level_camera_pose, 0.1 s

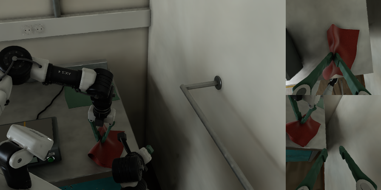R 15 876 824, 20 58 79, 79 -57 22, 43. L -159 947 978, -9 99 7, 98 10 -16, 3. Camera 1878, 1 59 80, 100 -2 0
R504719456520558579579443522043 L460737495491599507598510484003

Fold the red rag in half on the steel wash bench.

L457736500487598514592518465005
